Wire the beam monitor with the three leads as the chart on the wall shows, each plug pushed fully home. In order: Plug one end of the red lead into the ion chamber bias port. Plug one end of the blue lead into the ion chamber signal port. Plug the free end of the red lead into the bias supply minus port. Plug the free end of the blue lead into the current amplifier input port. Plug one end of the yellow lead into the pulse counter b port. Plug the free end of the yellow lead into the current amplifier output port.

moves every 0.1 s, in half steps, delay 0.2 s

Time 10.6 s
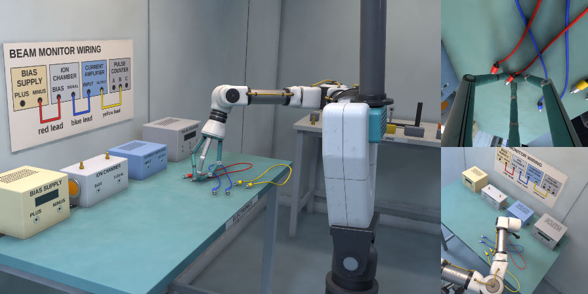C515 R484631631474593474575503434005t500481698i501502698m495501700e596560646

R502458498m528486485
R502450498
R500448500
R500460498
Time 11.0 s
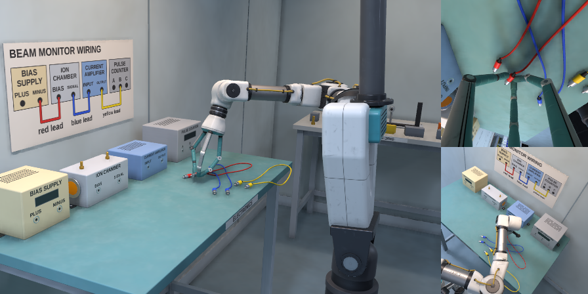C515 R484625630474593474575503434005t500480698i501502698m494501700e597560646

R500474498
hold
hold
hold
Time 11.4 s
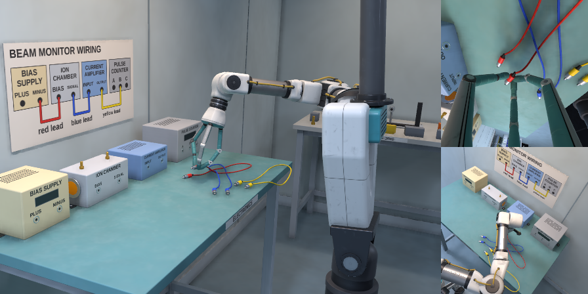C515 R484620631474593474575503434005t500480698i501502698m494501700e596558646

hold
R488488480500510500500
R474480460500520500500
R457468433498532502500
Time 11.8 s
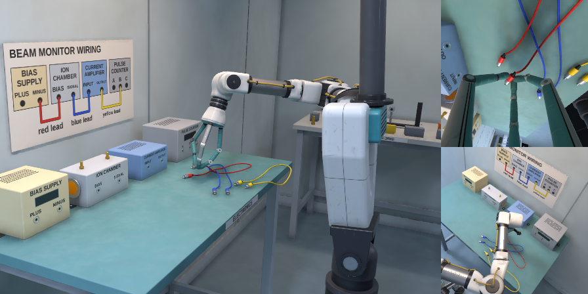C515 R484619631474593474575503434005t500480698i501502698m494501700e596558646

R447464416498540502500
R439468406496546503500e453496501
R434478399496550503500
R429492396497550505500
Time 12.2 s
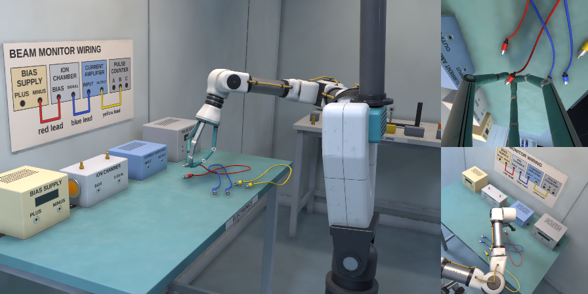C515 R477615621469593479562503422005t500480698i501502698m494501700e592558646

R429502394497550505500
R431508393497550505500
R431512393497550505500
R431512395497550505500
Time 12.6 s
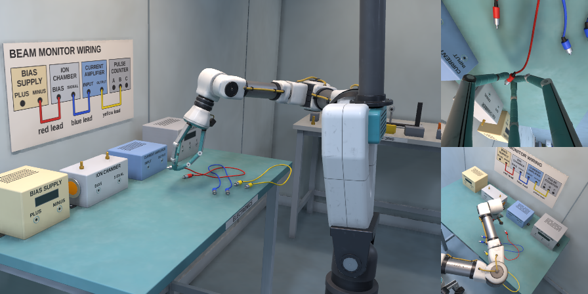C515 R466614606463592487538502408005t500481698i501502698m494501700e581559646

R431512395499550506500e390520468
R431510393499550506500e380516458
R432506391499550506500
R432508389499550506500
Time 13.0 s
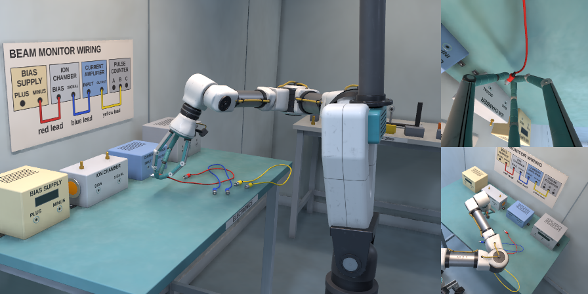C515 R455616590458591497511501401005t500481698i501502698m495501700e564562642

R432508391499550506500
R427510396501548506500
R423512407501544504500
R423516437501532504500
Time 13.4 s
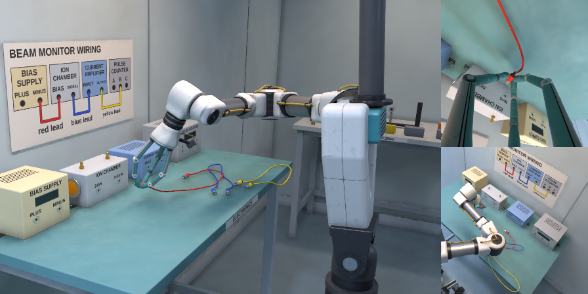C515 R444618574457590508483501401005t500481698i501502698m495501700e542565632

R429518471
R437518500e470502471
R444516515e482500483
R452510517
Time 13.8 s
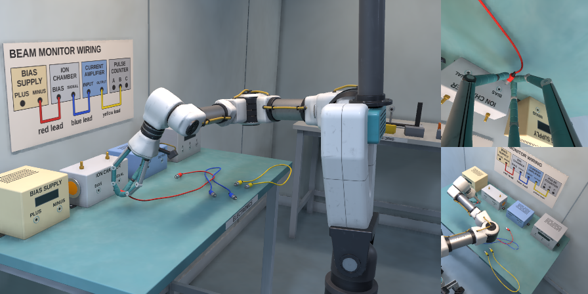C515 R431621565457589516467501406005t500481698i501502698m495501700e525567619

R462504515
R476498511
R489496504
hold
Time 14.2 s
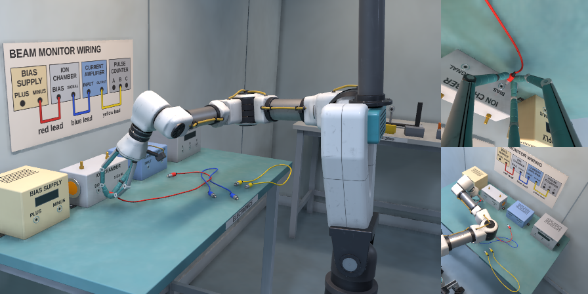C515 R424623568457589516466501406005t500481698i501502698m495501700e523567616

hold
hold
hold
hold
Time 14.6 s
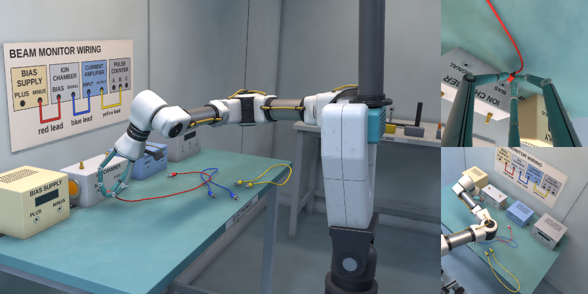C515 R423623568457589516466501406005t500481698i501502698m495501700e522567616

hold
R502500498
hold
hold
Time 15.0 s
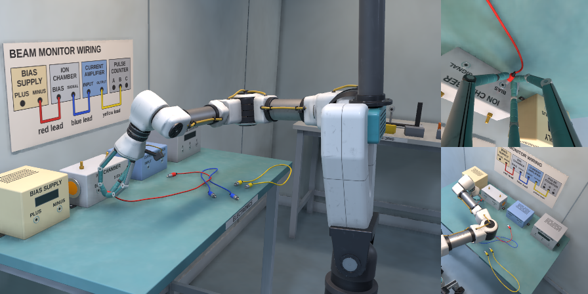C515 R423623568457589516466501406005t500481698i501502698m495501700e522567616

hold
R498498500t500521493i472483484m532483482
R494498503500502500500t500524491i469481481m536481479
R491500506t500525491i468481481
R491498506m537481478
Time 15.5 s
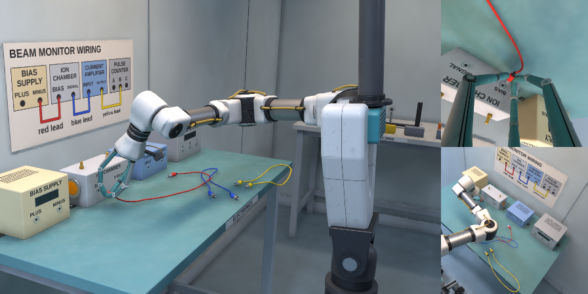C515 R423623568457589516466501406005t500481698i501502698m495501700e522567616

R491496504
R489494504
R487494505
R487496505
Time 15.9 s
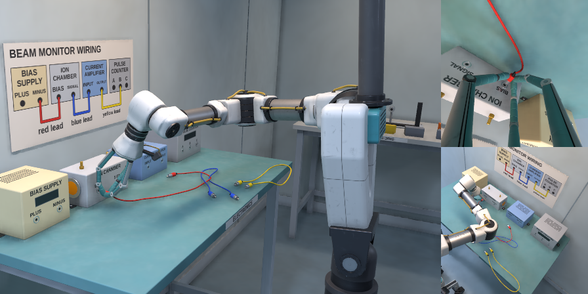C515 R421623570457589516466500406005t500481697i501502698m495501700e522567615

R485496505t500527490i466480479m539480476
R485496507t500530488i462477475m543477472
R481496510t500534486i458475471m546475468
R480496510t500536485i456474468m548474466
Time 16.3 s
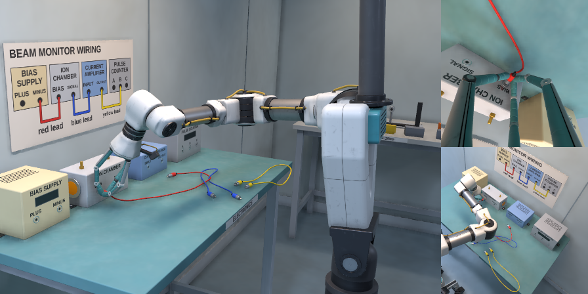C515 R419623570458589516466500406004t500481697i501502698m495501700e521567615

R481494510t500535485
Rt500535485
R489496504
R498498500
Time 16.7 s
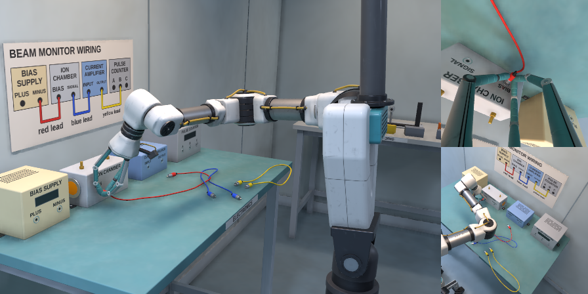C515 R419623571458589516466500406003t500482697i502502698m496501699e521567614

R500498498
hold
hold
hold
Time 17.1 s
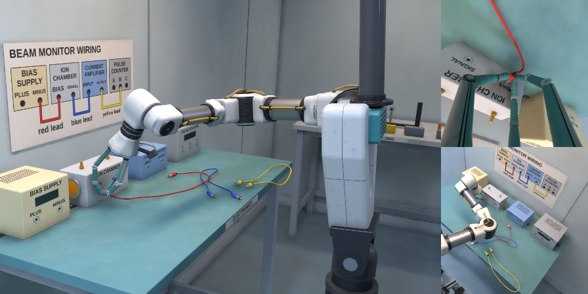C515 R418622571457589516466500406003t500482697i502502698m496501699e521567614

R494500501
R489500504
hold
R487500505
R487498505
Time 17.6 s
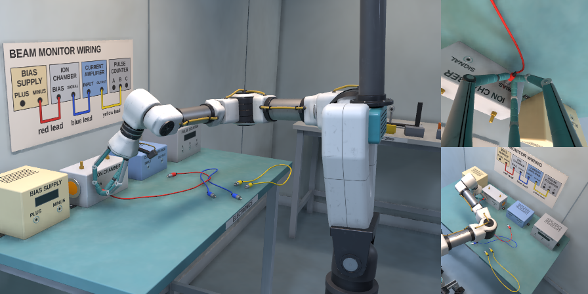C515 R418622571457589516466501406003t500482697i502502698m496501699e521567614

R489498504
R494498501
R500498498
hold
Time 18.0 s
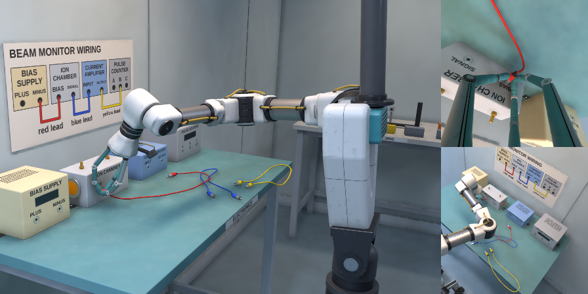C515 R418622571458589516465501406003t500482697i502502698m496501699e520567614

R500498498
hold
hold
Rt500504498i485491493m518491491
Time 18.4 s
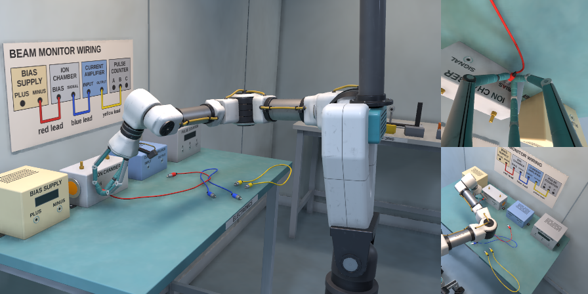C515 R418622571457589516466501406003t500482697i502502698m496501699e521567614

Rt500485500i504501502m499502500
Rm499502500
Rt500486499
Rt500497500m499503500
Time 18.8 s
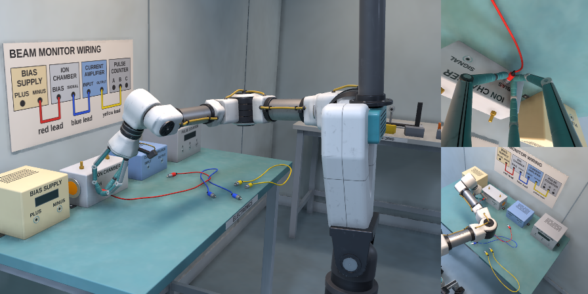C515 R418622571457589516466500406011t500474697i504501699m495501700e521567614

Rt500504500m498503500
Rt500507501m497503500
Rt500505501
Rm496501501
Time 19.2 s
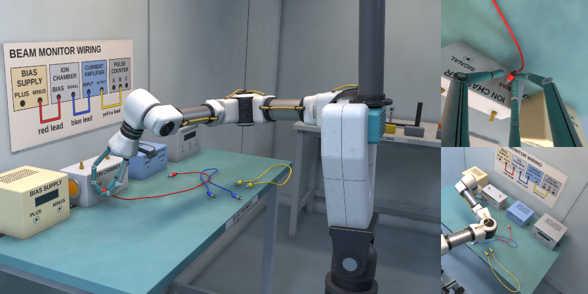C515 R418622571457589516466500406016t500469697i507503700m495504699e521567614

Rt500501500m496500502
Rm495498503
Rm496497503
Rm496496502
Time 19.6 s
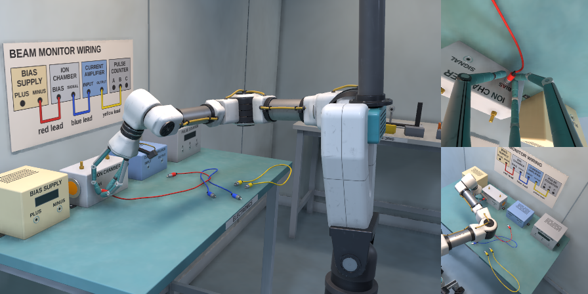C515 R418622571457589516466500406015t500472697i506503700m495505699e521567614

Rm498495500
R504488497m499496497
R511466494m499498496
R526446495m498502497
R546438495500498500500m500504498
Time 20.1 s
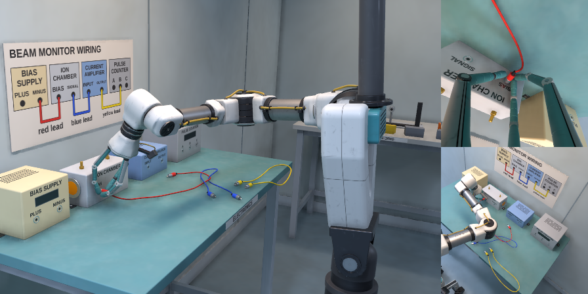C515 R418622571457589516466501406014t500473697i506503700m494501701e521567614

R558450503500488500500t500498501m501503501
R559468511502474498500t500497502m502501502
R559484519502460498500t500497502e564488557
R557492520501452496500
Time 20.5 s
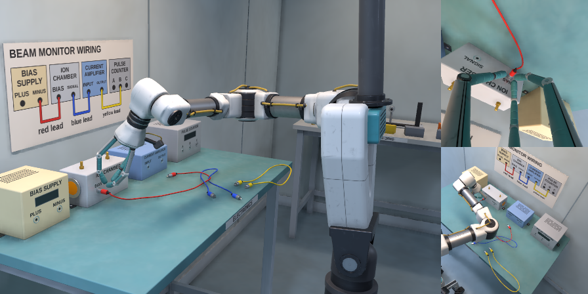C515 R423614571456589515467500406015t500472697i506503700m493503697e524563618

R555496520499450496500
R553498520499450496500
R551500523500450498500
R551500523500448498500
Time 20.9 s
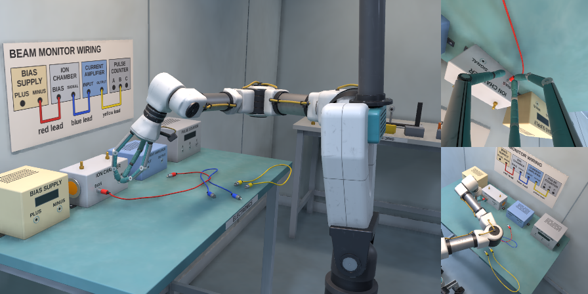C515 R431612573455589507487501401016t500469699i506503700m494503699e534562627

R553498522500448498500
R550496519502448498500
R550498519502450498500
R550498519502450498500
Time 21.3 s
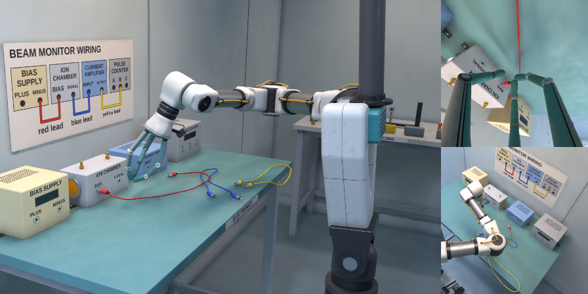C515 R439612576456590494515501401016t500469699i506503700m494503699e545562634

R551498521502450498500
R551498521502450498500
R550498519502450498500
R550496519502450498500
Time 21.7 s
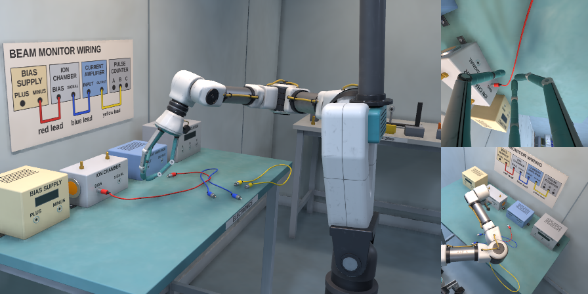C515 R447612579460590483542502409016t500469699i506503700m494503699e555561639

R550498519502448498500
R550498519502448498500
R548498519502448498500e535490512
R548498519502450498500
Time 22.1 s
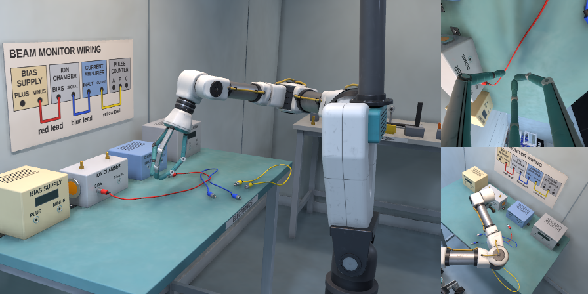C515 R456612582468591473569502427016t500469699i506503700m494503699e562560641

R548496519502450498500
R548496519504450499500
R548496519504448499500
R550496517504448499500
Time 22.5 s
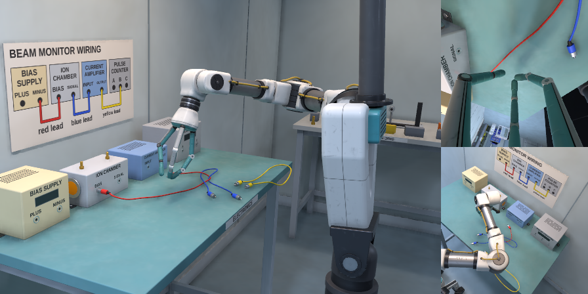C515 R465613585478591465586502450016t500469699i506503700m494503699e567559643

R550496515502448500500
R548498517502450500500
R548500517502450500500
R548502517502450500500
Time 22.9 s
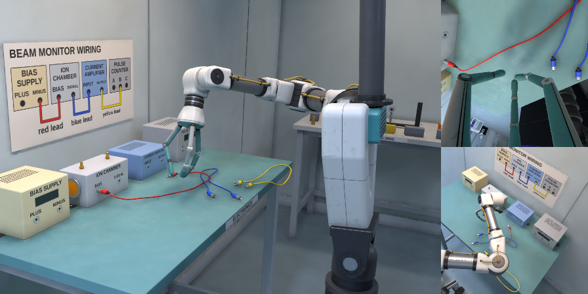C515 R473612587488592462597503476016t500469699i506503700m494503699e569559644

R550506517504450499500
R550510515504450499500e511498502
R547516513504448499500
R545520512502448500500
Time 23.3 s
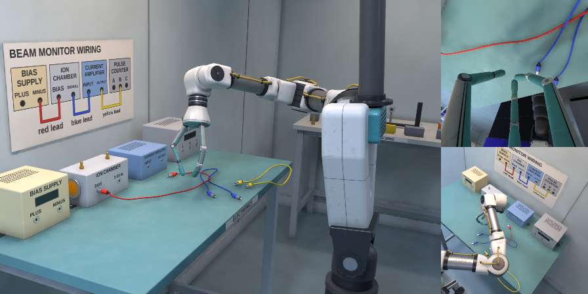C515 R482613590499592461600503504016t500469699i506503700m494503699e571559644

R545526514502454500500
R552530518502462500500
R550526517502474500500
hold
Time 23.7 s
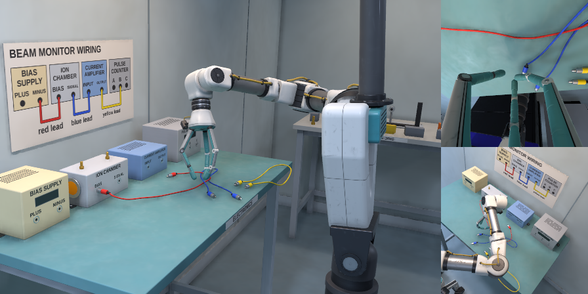C515 R490616593509593464595503532016t500469699i506503700m494503699e572560644

R517506503500494500500
hold
hold
hold
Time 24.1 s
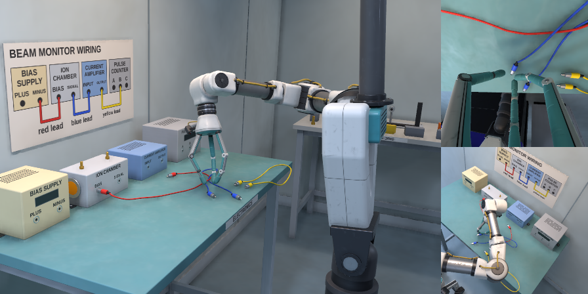C515 R497620595513593466590503542016t500469699i506503700m494503699e576561645

R502514498
R502530498
R502544498e506528499
R501546496e506538497
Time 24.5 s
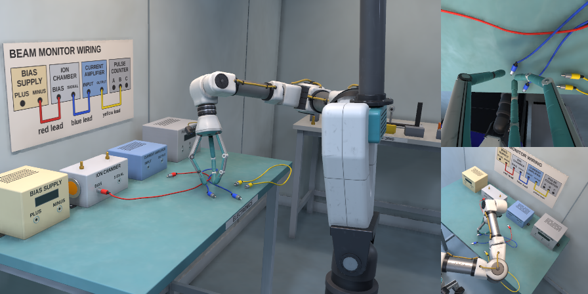C515 R497621595513593466590503543016t500469699i506503700m494503699e576561645

R501540496e506540497
R501530496e507538497
R502522498e506532497
R502516498e506528497
